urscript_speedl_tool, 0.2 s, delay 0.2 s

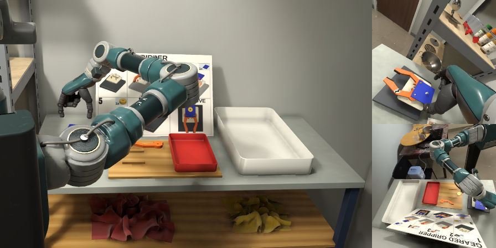R -316 538 1234, 1 100 0, -100 1 -2, 47, tips 15 4 124, 15 89 126, 6 43 74, -10 40 66, -21 40 59. Base. Camera 656, 3 41 91, 100 -7 0

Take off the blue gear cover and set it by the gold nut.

speedl(in_tool([0.002, 0.005, 0.043, 0.00, 0.00, 0.00]), a=5)
rq_move(129)
set_thumb([0.000, 0.000, 0.000])
set_index([0.000, 0.000, 0.000])
set_middle([0.000, 0.000, 0.000])
set_ring([0.000, 0.000, 0.000])
set_little([0.000, 0.000, 0.000])
set_base([0.000, 0.000, 0.00])
